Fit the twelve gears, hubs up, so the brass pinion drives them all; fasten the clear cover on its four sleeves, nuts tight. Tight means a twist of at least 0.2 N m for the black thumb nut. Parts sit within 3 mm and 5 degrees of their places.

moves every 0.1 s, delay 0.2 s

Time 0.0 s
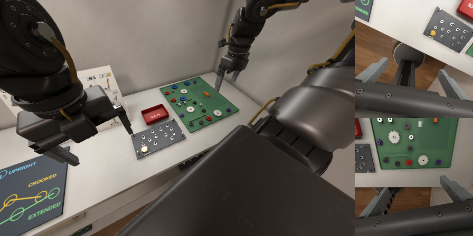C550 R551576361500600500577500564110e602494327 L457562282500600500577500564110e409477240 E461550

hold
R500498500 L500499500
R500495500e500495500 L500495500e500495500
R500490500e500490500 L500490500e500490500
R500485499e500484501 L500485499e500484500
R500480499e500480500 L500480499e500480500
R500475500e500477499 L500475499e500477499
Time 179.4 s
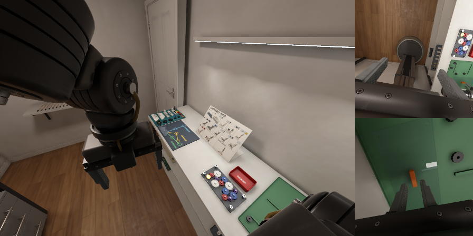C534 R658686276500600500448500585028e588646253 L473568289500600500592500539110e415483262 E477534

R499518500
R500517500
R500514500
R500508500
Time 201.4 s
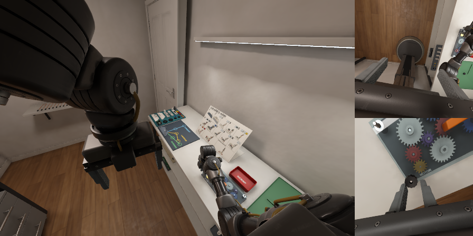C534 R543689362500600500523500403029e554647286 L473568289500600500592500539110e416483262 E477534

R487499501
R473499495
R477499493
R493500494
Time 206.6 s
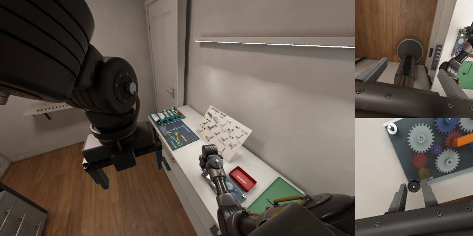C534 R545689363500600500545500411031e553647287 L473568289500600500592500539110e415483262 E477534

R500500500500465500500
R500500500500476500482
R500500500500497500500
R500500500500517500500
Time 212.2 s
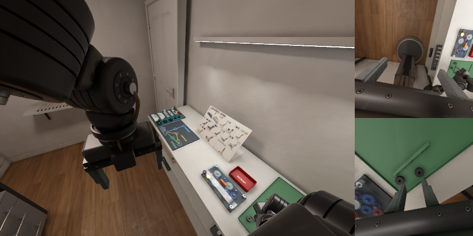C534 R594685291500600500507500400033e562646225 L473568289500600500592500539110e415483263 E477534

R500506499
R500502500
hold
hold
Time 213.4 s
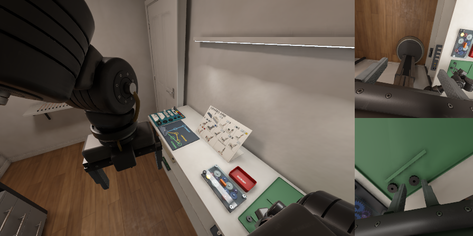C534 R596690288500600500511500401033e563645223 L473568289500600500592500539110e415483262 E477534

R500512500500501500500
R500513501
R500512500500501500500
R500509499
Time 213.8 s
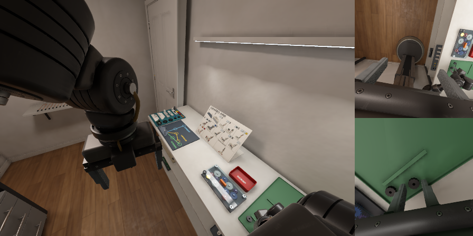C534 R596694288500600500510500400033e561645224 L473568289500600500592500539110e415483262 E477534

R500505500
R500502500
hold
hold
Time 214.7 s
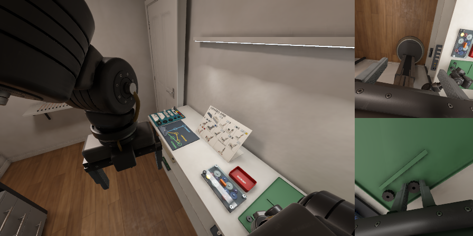C534 R596698288499600500509500400025e557646226 L473568289500600500592500539110e415483262 E477534

hold
R500498500
R500495500
R501490500
R501482500
R500476502500499500500
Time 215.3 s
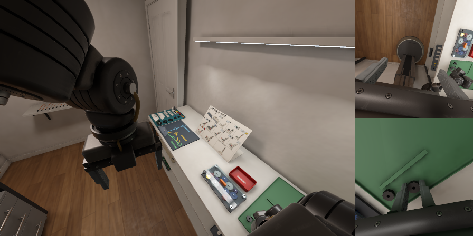C534 R596697288500600500509500400025e558646226 L473568289500600500592500539110e415483262 E477534

R500474506500498500500
R500477514500496500500
R500484523500494500500
R499490534500490501500
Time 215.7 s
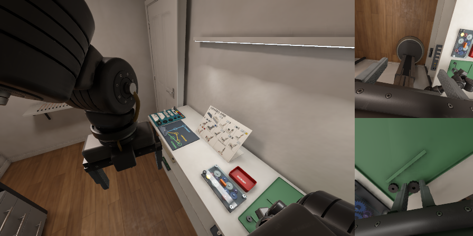C534 R596688289500600500510500401024e566645223 L473568289500600500592500539110e415483263 E477534

R500496545500487501500
R500499552500485500500
R500500555500483500500
R501499551501484500500
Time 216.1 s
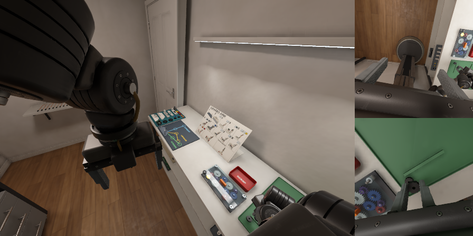C534 R596684302500600500523500403024e574647233 L473568289500600500592500539110e415483263 E477534

R500499542501488500500
R500500530501491500500
R500503520500494500500
R500505511500496500500
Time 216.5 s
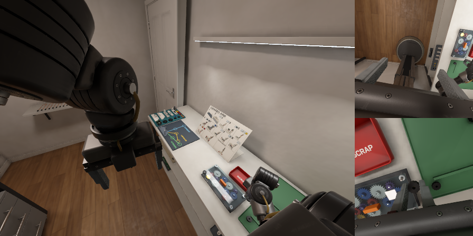C534 R596684322500600500543500410024e578649252 L473568289500600500592500539110e415483262 E477534

R500507505
R500506501
hold
hold
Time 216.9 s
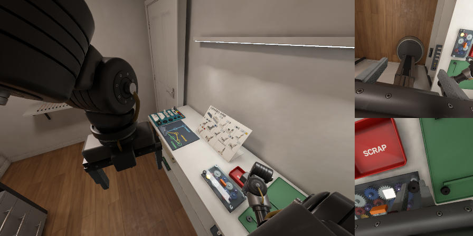C534 R597685328500600500549500413024e577649258 L473568289500600500592500539110e415483262 E477534

hold
R499500499
R499501499
R499502499
hold
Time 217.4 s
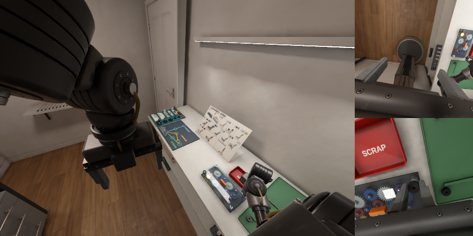C534 R597686328500600500549500413024e576649258 L473568289500600500592500539110e415483262 E477534

R499501499
R499502500
R500504500
R500506500
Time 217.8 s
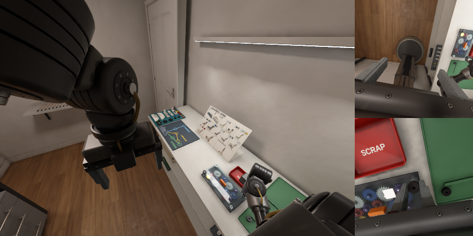C534 R596687327500600500549500413024e576650257 L473568289500600500592500539110e415483262 E477534

R500505500
R500503500500501500500
R500501500500507499500
R500501500500515499500
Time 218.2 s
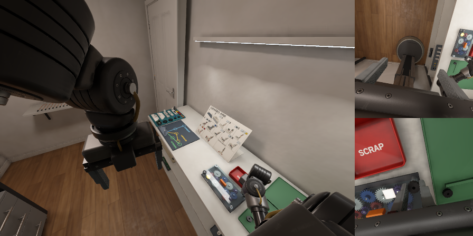C534 R596689327500600500549500413024e575650257 L473568289500600500592500539110e415483262 E477534

R500501500500529500500
R500501499500540500500
R500501499500547500500
R500501499500546500500
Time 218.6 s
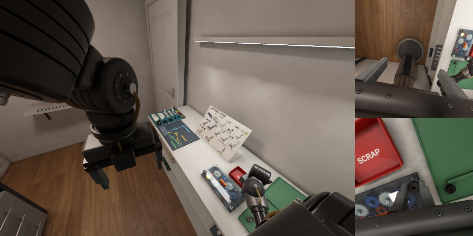C534 R596689328500600500530500404024e576649257 L473568289500600500592500539110e415483263 E477534

R500501499500536500500e512497501
R500501499500524500500
R500501499500513500500
hold
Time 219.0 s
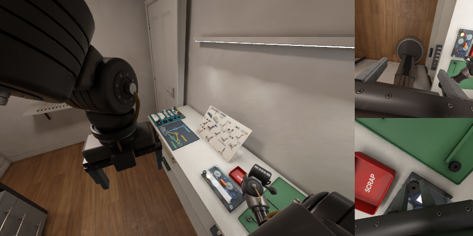C534 R596689328500600500470500404024e581648257 L473568289500600500592500539110e415483262 E477534

hold
hold
R500501499500500500510
R500501499500500500504
R503501497
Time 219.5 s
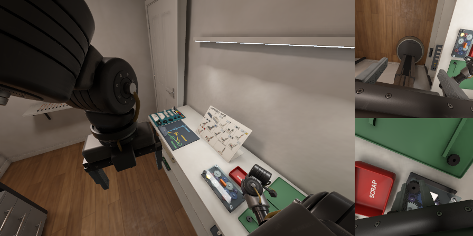C534 R596689328500600500460500409024e582648257 L473568289500600500592500539110e415483262 E477534

R509501493
R511500494
R509500499
R497500506
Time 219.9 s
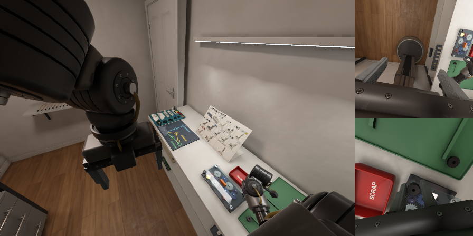C534 R597689327500600500460500409029e582648256 L473568289500600500592500539110e415483262 E477534

R481499512
R476500510
R483499504
R500499494
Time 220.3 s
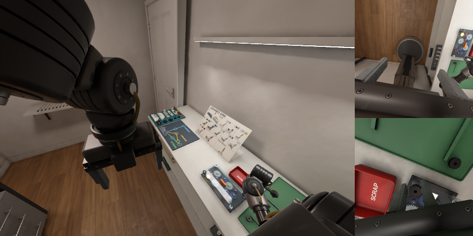C534 R598690327500600500460500409029e582648258 L473568289500600500592500539110e415483263 E477534

R519500487
R524501489
R517500495
R500500505
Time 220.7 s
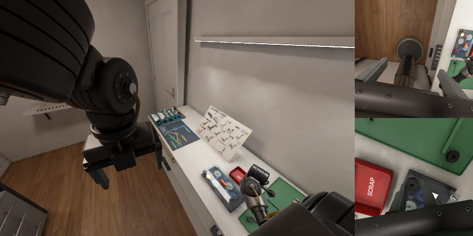C534 R594689328500600501460501408029e582648256 L473568289500600500592500539110e416483262 E477534

R481500512
R475500510
R483500503
R501500494
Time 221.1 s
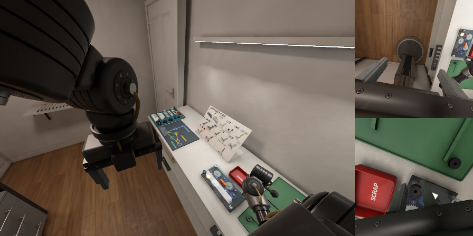C534 R596690328500600500460500408029e581648258 L473568289500600500592500539110e415483263 E477534

R519500488
R525500489
R518500495
R499499505
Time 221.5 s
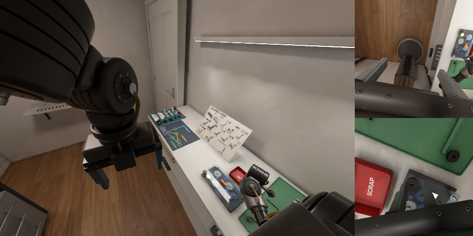C534 R594690328500600501460501408029e582648256 L473568289500600500592500539110e416483262 E477534

R481499512
R475500510
R483500504
R501500495
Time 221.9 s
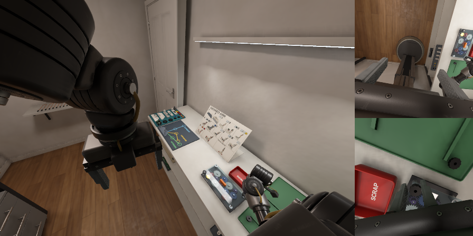C534 R596690328500600500460500409029e581648258 L473568289500600500592500539110e415483263 E477534

R519500487
R524500489
R517500496
R499500505
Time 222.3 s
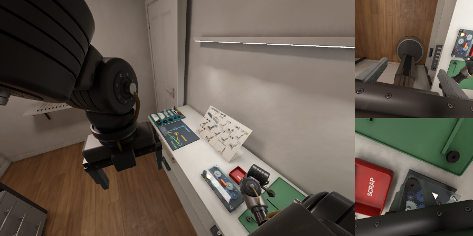C534 R596689327500600501460501408029e581648256 L473568289500600500592500539110e415483262 E477534

R481499512
R475500510
R483499504500500500500
R500500495
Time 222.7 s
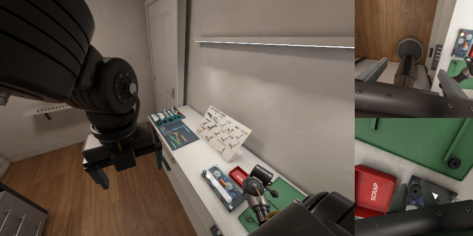C534 R596690328500600500460500408029e581648258 L473568289500600500592500539110e415483263 E477534

R519500488
R524500489
R517500496
R499500505
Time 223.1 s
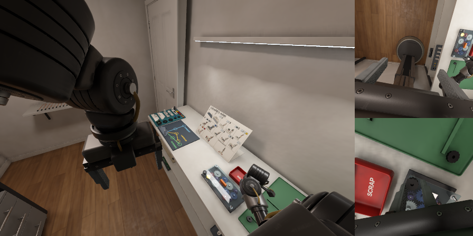C534 R596689327500600500460500408029e582648256 L473568289500600500592500539110e415483262 E477534

R481500512
R476500510
R483499504
R500499495
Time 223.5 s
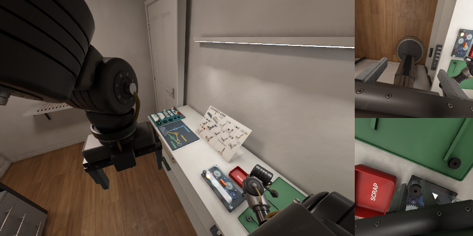C534 R596690328500600500460500408029e581648258 L473568289500600500592500539110e415483263 E477534

R518500487
R524500489
R517500496
R500500505
